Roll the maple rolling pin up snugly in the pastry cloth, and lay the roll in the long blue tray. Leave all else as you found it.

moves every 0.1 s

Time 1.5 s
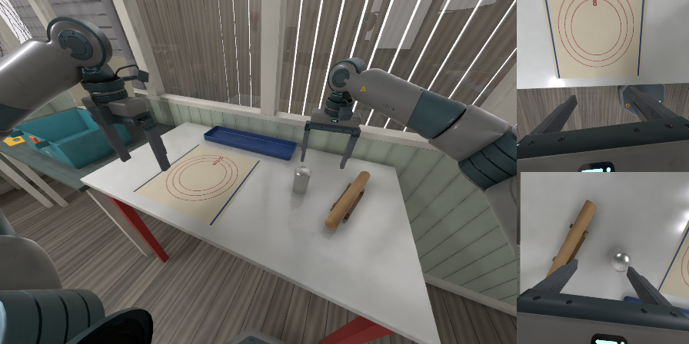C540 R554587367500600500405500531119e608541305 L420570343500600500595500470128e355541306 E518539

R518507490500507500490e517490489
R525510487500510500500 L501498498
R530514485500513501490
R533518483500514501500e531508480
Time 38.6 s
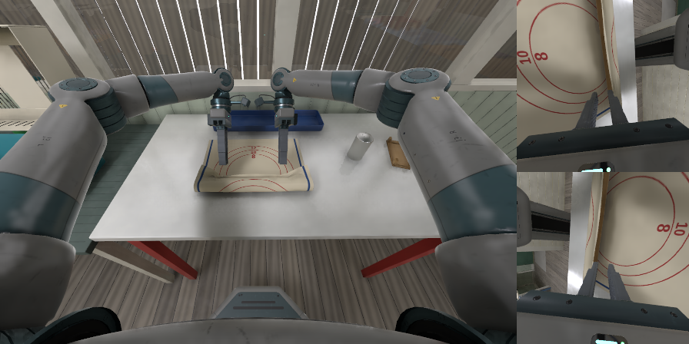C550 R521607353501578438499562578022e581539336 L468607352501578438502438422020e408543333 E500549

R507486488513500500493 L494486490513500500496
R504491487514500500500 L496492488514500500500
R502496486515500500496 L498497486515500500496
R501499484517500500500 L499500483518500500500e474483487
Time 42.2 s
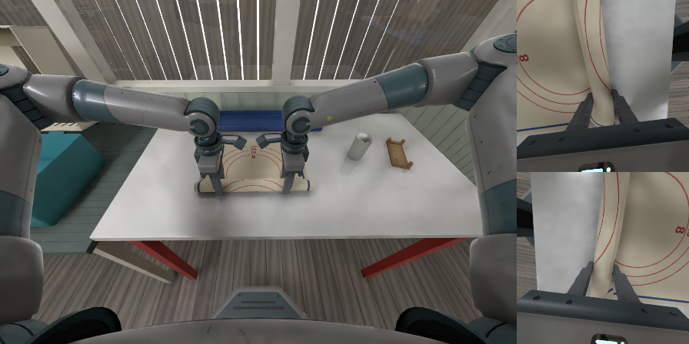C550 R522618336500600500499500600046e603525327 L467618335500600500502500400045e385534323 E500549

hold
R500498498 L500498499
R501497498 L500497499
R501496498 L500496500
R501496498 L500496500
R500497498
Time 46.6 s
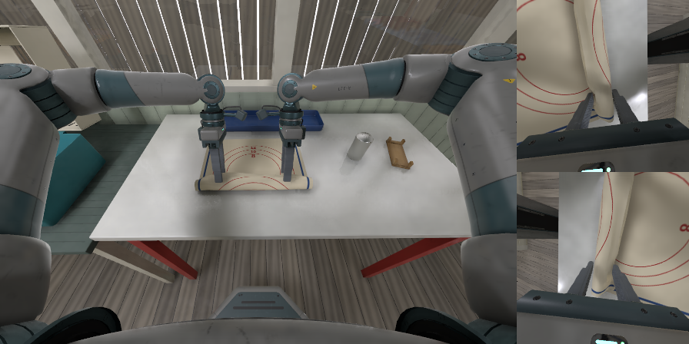C550 R522610340501594467499533594039e598529330 L467610340501594467502467406038e391535326 E500549

R500490494517500500500 L499489495517500501500
R501493491516500501493 L499493491516500501493
R501496489514500501500 L499496489514500500500
R501499488513500500493 L500499487513500500493
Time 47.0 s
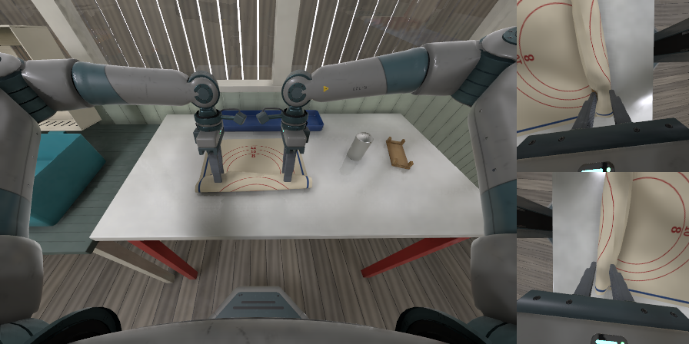C550 R522608338500599484499516599025e602523327 L467608337500599484502484401024e387530323 E500549

R500501487512500500500 L500500487512500500500
R500502487511500500493 L500501486511500500493e495492495
R499501487509500501500 L501501486509500500500
R499501488508500501500e501492497 L501501488507500500500
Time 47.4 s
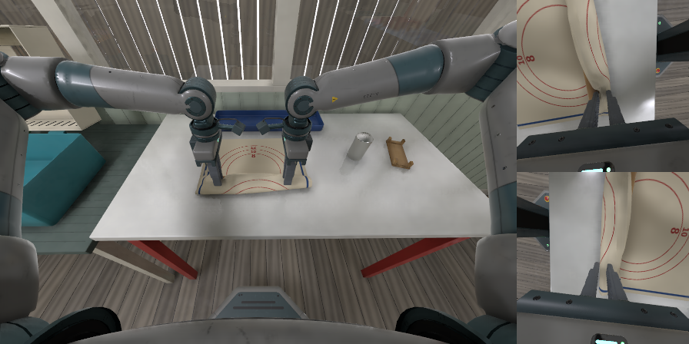C550 R523608335500600495499505600018e604519325 L467608334500600495502495400018e385527321 E500549

R499500490506500500500 L501500491506500500500
R499500493 L500500494
hold
hold
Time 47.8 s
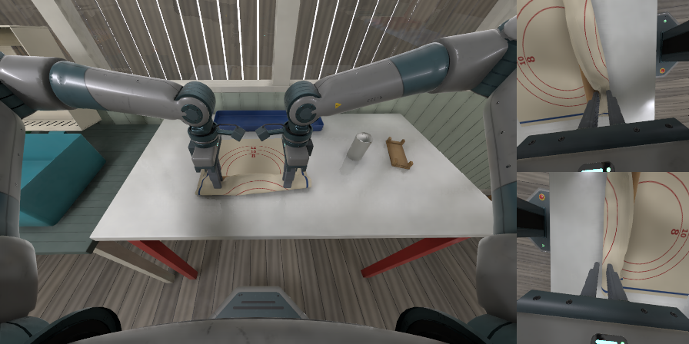C550 R522609332500600500499500600018e603517325 L467608332500600500502500400018e384526321 E500549

hold
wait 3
R501499503
R501499507
R501500512
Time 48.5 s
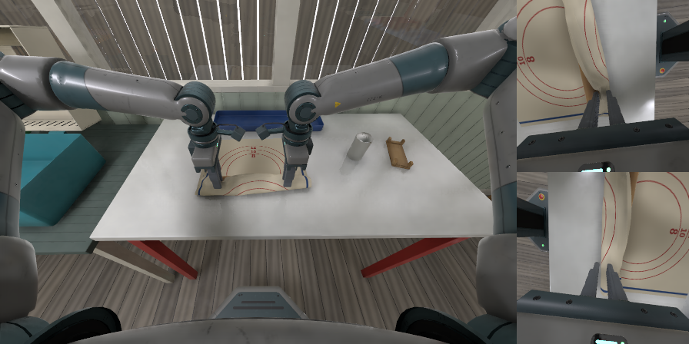C550 R522609334500600500499500600018e603517325 L467608332500600500502500400018e384527321 E500549

R500500514
R500500514
R500500512
R500501508
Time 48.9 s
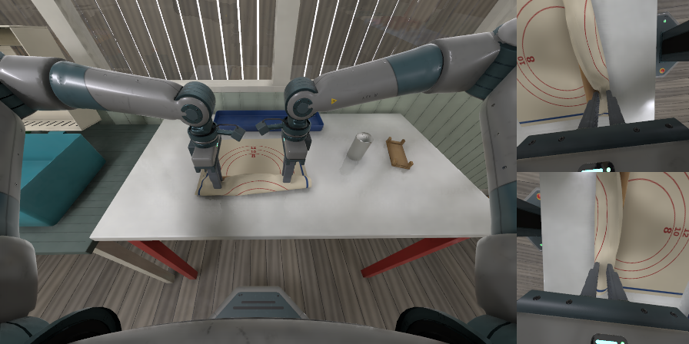C550 R522609338500600499499501600018e603519325 L467609332500600500502500400018e384526321 E500549

R500502505
R500503502
R500504500
R500504499
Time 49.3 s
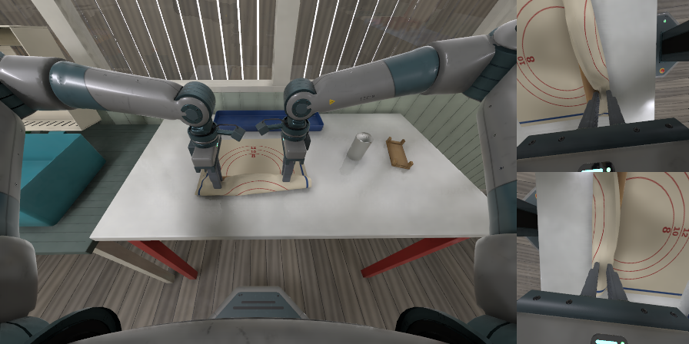C550 R522610339500600500499500600018e603520326 L467609332500600500502500400018e384527321 E500549

R500503499
hold
hold
R500503498500500500500
hold
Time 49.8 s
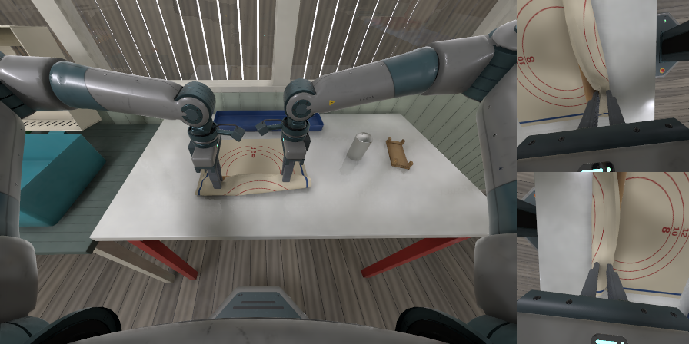C550 R522610340500600500499500600018e603520326 L467609332500600500502500400018e384527321 E500549

hold
hold
L500500499
L500501499
L500502499
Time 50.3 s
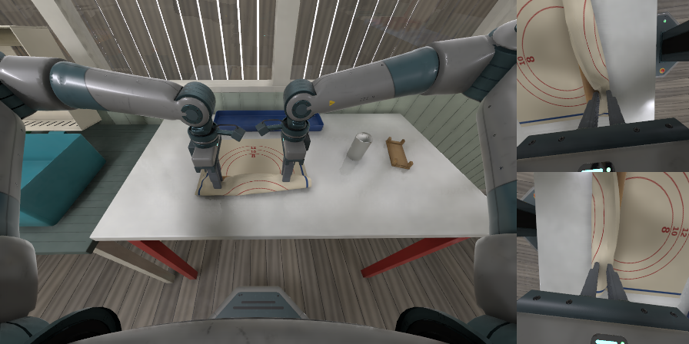C550 R522610340500600501499499600018e603520326 L467609332500600500502500400018e384527321 E500549

L500502499
hold
L500501499
L500500501
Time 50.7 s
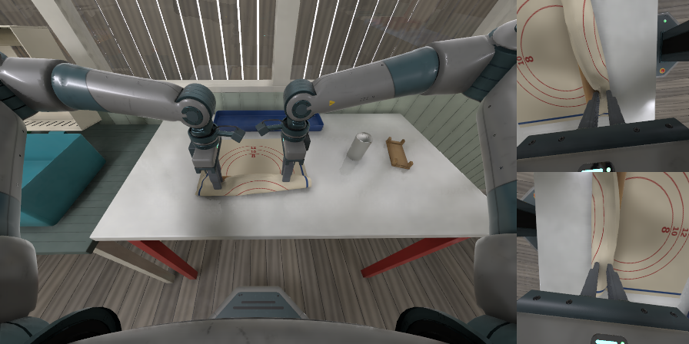C550 R522610340500600501499499600018e603520326 L467609332500600500502500400018e384527321 E500549

L500499503
L500498505
L500498506
L500499507
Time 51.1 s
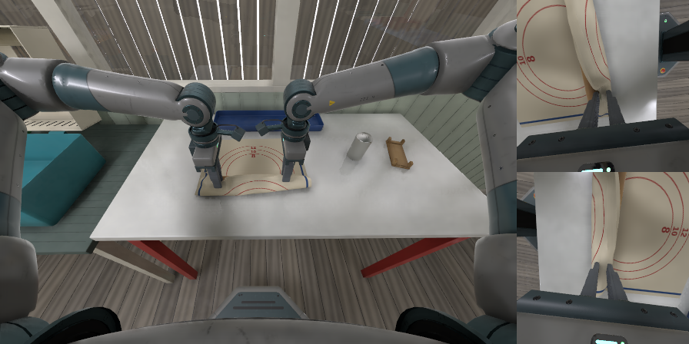C550 R522610340500600501499499600018e603520326 L467609333500600500502500400018e384527321 E500549

L500500507
L500500507
L500501507
L501501507
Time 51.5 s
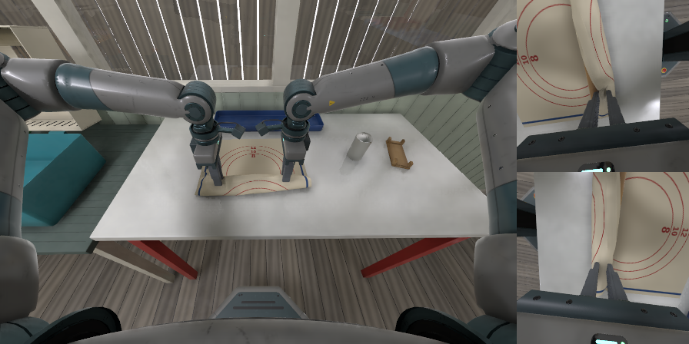C550 R522610340500600501499499600018e603520326 L467610335500600500502500400018e385528321 E500549

L501502507
L500502507
L500501507
L500501507
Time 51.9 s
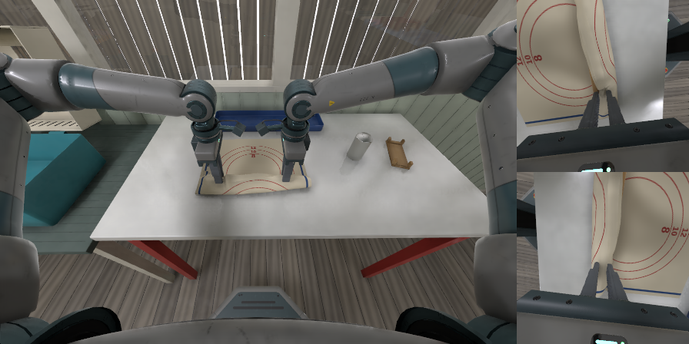C550 R522610340500600501499499600018e603520326 L467610338500600500502500400018e385528322 E500549

L500499507
L500498507
L500499507
L500500507
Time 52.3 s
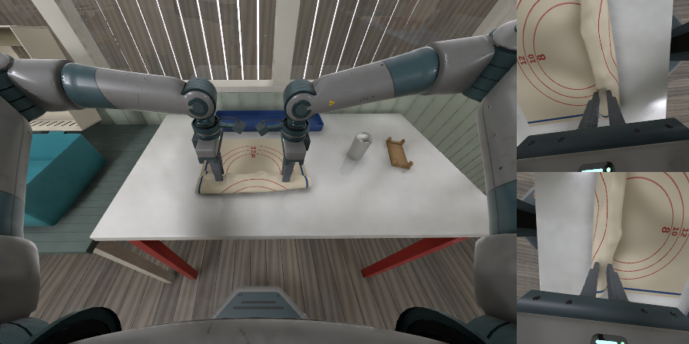C550 R522610340500600501499499600018e603520326 L467610341500600500502500400018e385529322 E500549

L500500507
L500501507
L500501507
L500501507
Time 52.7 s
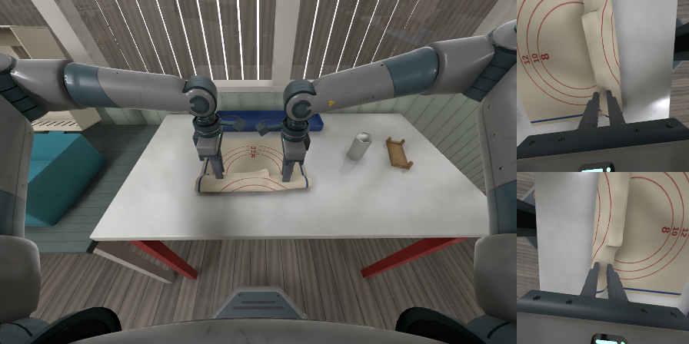C550 R522610340500600501499499600018e603520326 L467610343500600500502500400018e386529322 E500549

L500501507
L501502507
L501502507
L500502506
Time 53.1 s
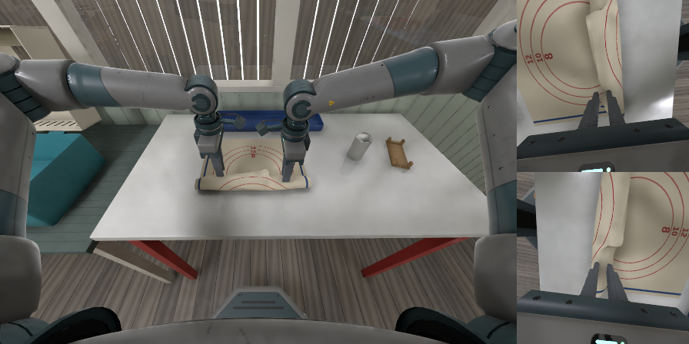C550 R522610340500600501499499600018e603520326 L467610346500600500502500400018e386529323 E500549

hold
L500501501
hold
hold
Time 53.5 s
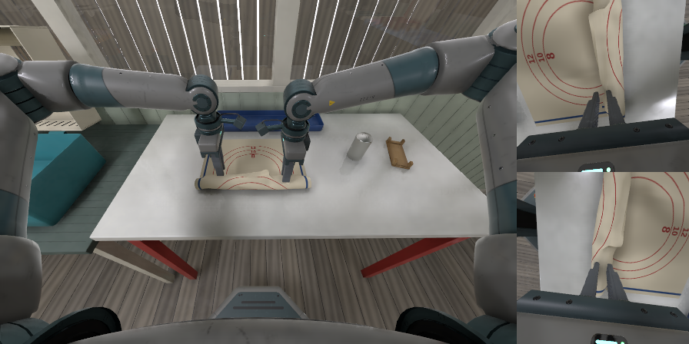C550 R522610340500600500499500600018e603520326 L467610347500600500502500400018e386530323 E500549

R501500499
R501498499
R501494499
R501490499
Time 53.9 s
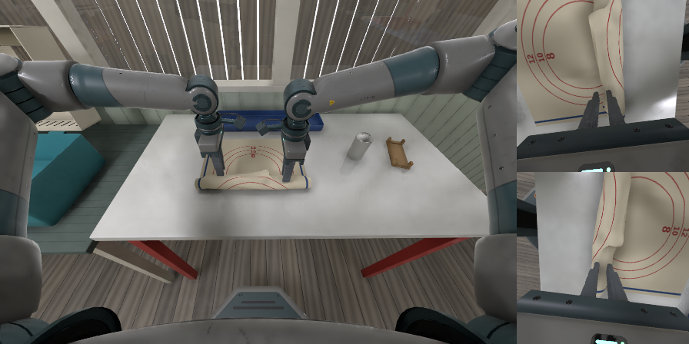C550 R522610339500600500499500600018e603520326 L467610347500600500502500400018e386530323 E500549

R500487500
R499488500
R495490500
R490493499
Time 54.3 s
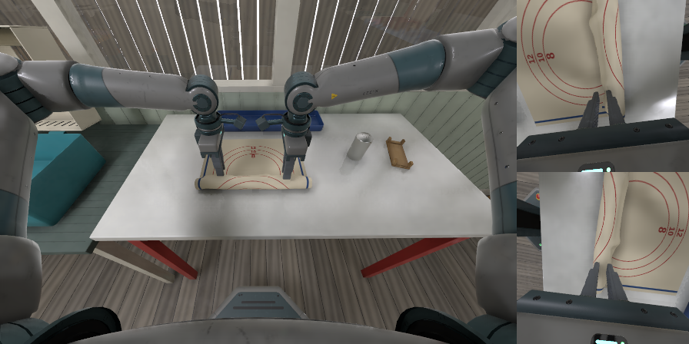C550 R522607340500600500499500600018e603518325 L467610346500600500502500400018e386530323 E500549

R482494499
R475495498e476495508
R471496498
R470497498
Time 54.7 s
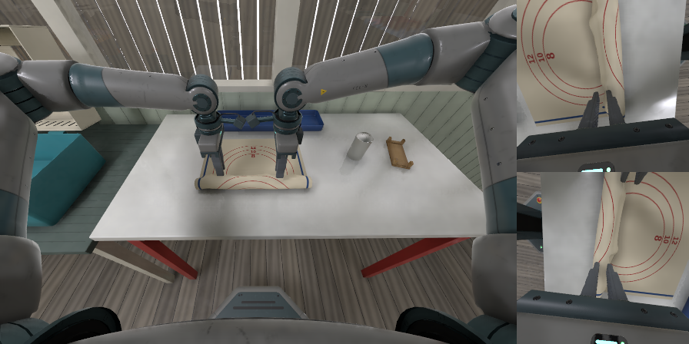C550 R516605340500600500499500600018e596516327 L467610346500600500502500400018e386530323 E500549

R473499499
R479500499
R487500499
hold
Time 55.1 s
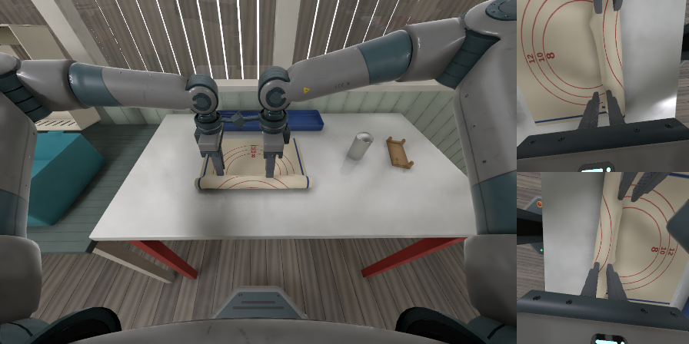C550 R508604339500600500499500600018e589515329 L467610346500600500502500400018e387529323 E500549

hold
hold
hold
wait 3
R499505498
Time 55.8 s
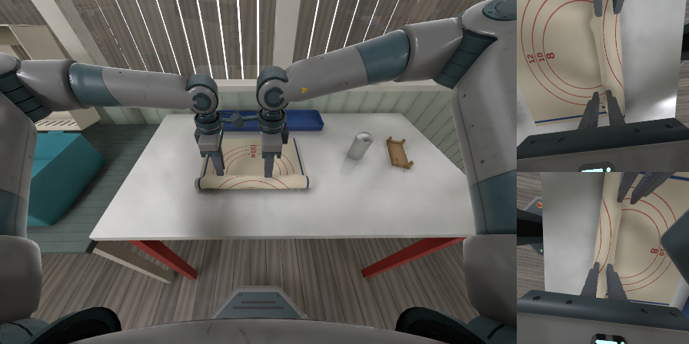C550 R507604339500600500499500600018e589515330 L467610346500600500502500400018e386529323 E500549

R498511498
R498514497
R500513497500500500509 L500500498
R501509498 L500499498
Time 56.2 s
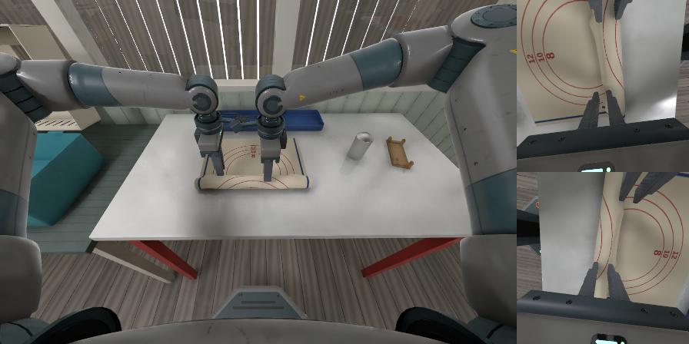C550 R507608339500600500499500600023e588517330 L467610346500600500502500400018e386529323 E500549

R501507499500500500511 L500499498500501500500
R501506500
R501506500500500500507
R501506499 L500499499
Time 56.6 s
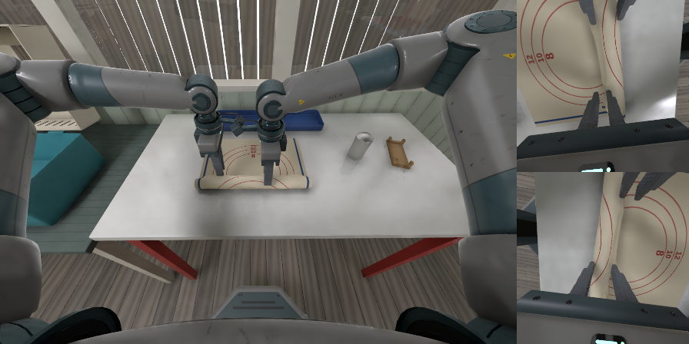C550 R507611339500600500499500600041e588519331 L467610346500600500501500400018e386530323 E500549

R501506499500500500505 L500498498
R501506499 L500497498
R501506499 L500494499
R501507499 L500491499
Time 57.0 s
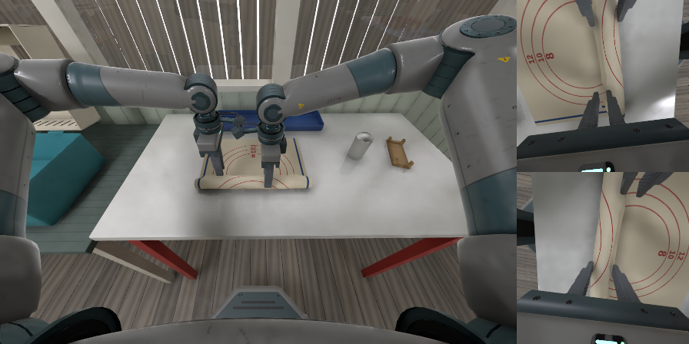C550 R507613339500600500499500600046e588521331 L466609346500600500501500400018e386529322 E500549

R500509499 L500489500
R500510499 L500489500
R499511499e497505503 L499490500
R500509499 L499492498
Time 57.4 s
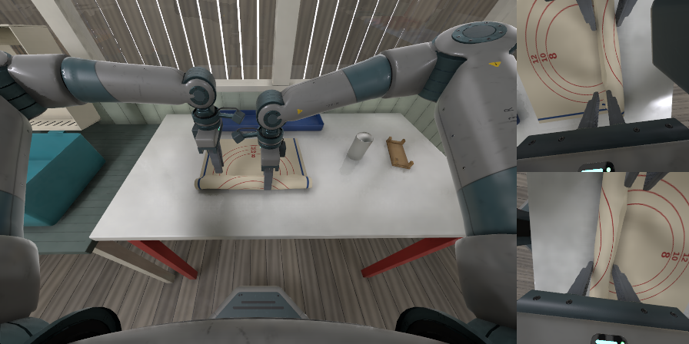C550 R507616339500600500499500600046e587522332 L466606346500600500501500400018e386528322 E500549

R500506499501500500493 L499495495
R500501500 L500497491
R500499500 L500498488
R500498500 L499498486
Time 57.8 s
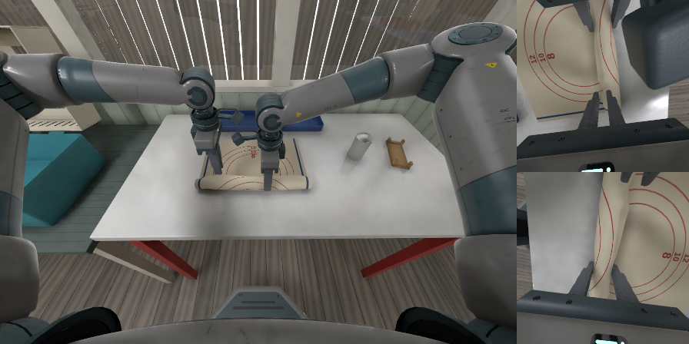C550 R507618339500600500499500600043e587523332 L466606344500600500501500400018e385527322 E500549

R500497500 L498498484
R500496499 L498498483
L498498483
R500497499497500500500 L498499484
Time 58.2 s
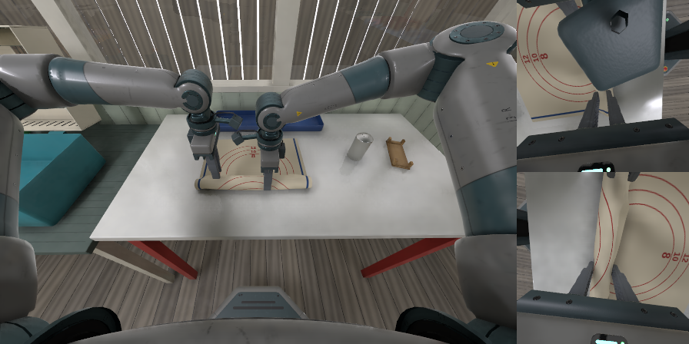C550 R507617339500600500499500600043e587523332 L465605339500600500501500400018e384527320 E500549

R500498500494500501500 L499499485
R500498501490500501500 L500499488
R500498502487500500500 L500499491
R501498503483500500500 L501500494
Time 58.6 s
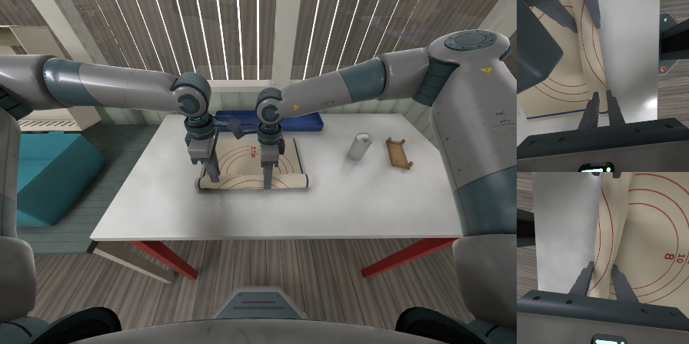C550 R507617340500600491499509600042e587525333 L465605336500600500501500400018e383527320 E500549

R501499502481500500500 L500501497
R501498502479500500500 L500504498
R500499502479500500500 L500505499
R500498502480500500500 L500506499
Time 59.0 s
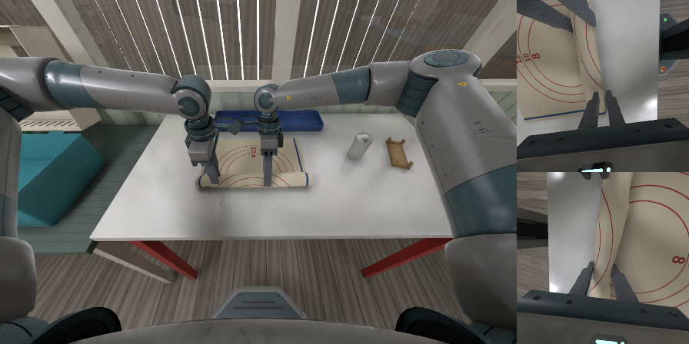C550 R507617341501594466499534594042e585532335 L465607335500600500501500400018e382527320 E500549

R501499502481500500500 L500506499
R501498502485500500500 L500505499e500501500
R501498501488500500500
R501499500
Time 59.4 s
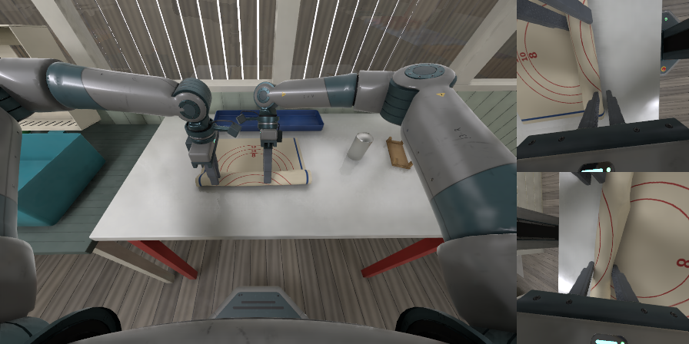C550 R507616341501587452499548587042e581538336 L465608335500600500501500400018e383528320 E500549

R501500499496500501500
R501500499
hold
R501501499500500500500
hold
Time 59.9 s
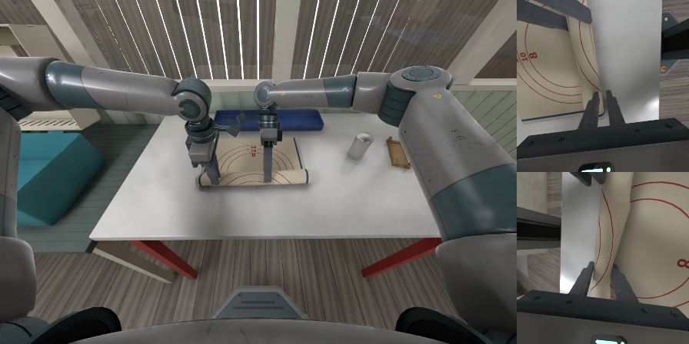C550 R507615342500586448499552586042e580539337 L465608335500600500501500400018e383527320 E500549

L501500499
L501501499
L501502499
L500503499
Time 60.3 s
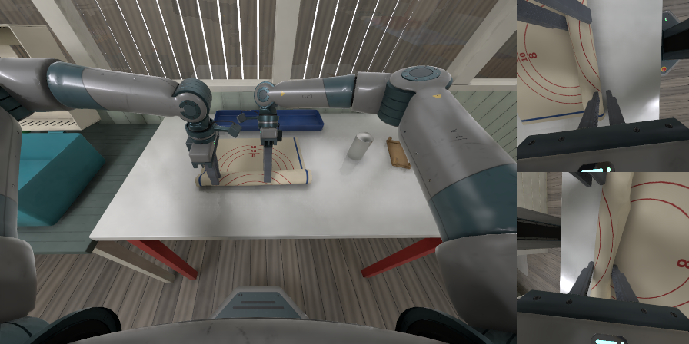C550 R507615342501586448499552586042e580539337 L465608335500600500501500400018e383527320 E500549

R500501498500500500515 L500504499
R500501498500500500508 L500504499
R501504499
R501503500
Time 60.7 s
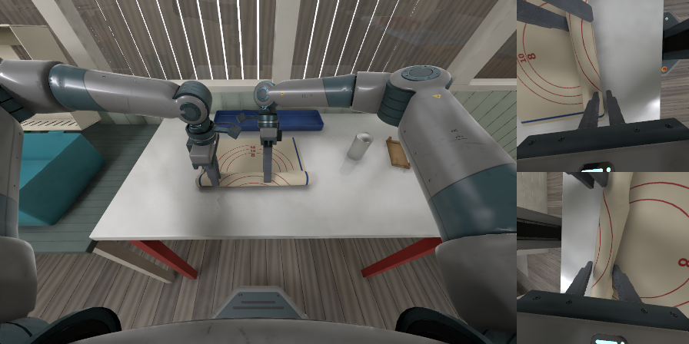C550 R507615342501586448499552586050e580539337 L465609335500600500501500400018e383528320 E500549

R501503500503500500509e500496500
R500503501507500500500
R501505502513500500510 L500501499500500500500
R501503502517500500500
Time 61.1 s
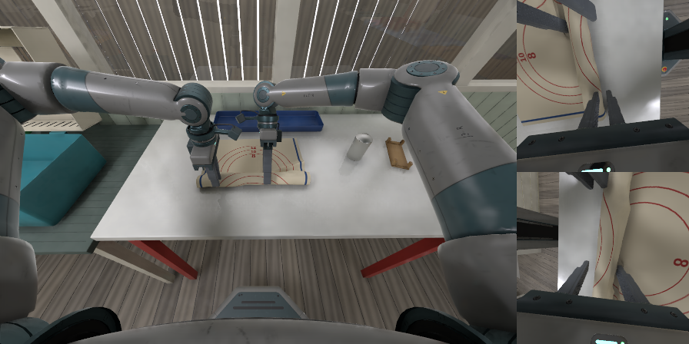C549 R506615342500589454499546589066e581537337 L465610335500600500501500400018e383529321 E500549

R502501502520500500508
R502495502521500500500
R502489501521500500500 L500501499
R502481500521500501500
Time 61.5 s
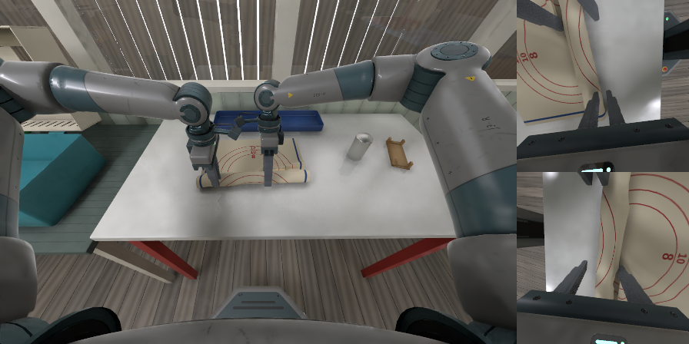C550 R507614343501597477499523597074e585529334 L465610335500600501501501400018e382528320 E500549

R504478498519500501500
R507476497516500501500
R512478495513500500486e514473488
R516481492510500500500
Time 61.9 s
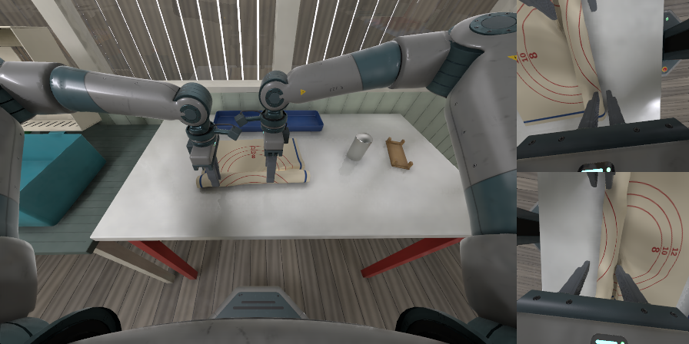C550 R509608343500600494498506600063e590520331 L465610335500600501501501400018e382529320 E500549

R521486489507500500477
R523492487
R523497487501500500478
R520500488
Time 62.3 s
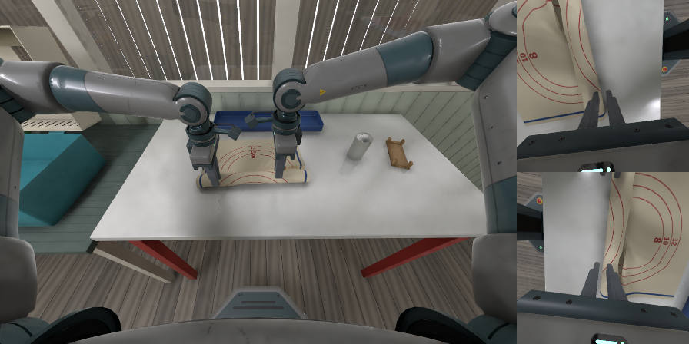C550 R516605339500600500498500600018e597515327 L465610335500600501501501400018e382529320 E500549

R515503490
R510506491
R506509493
R503511496
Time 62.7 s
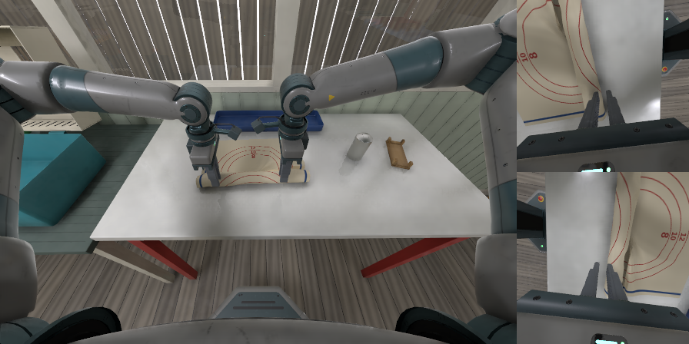C550 R519606336500600500498500600018e601516326 L465610335500600501501501400018e382529320 E500549

R501510498
hold
hold
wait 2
R501499504
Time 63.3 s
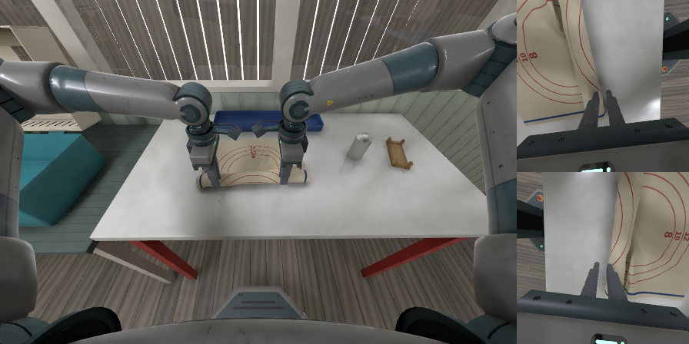C550 R520609336500600500498500600018e601518326 L465610335500600501501501400018e382528320 E500549

R501499509
R502499513
R501499514
R501500510
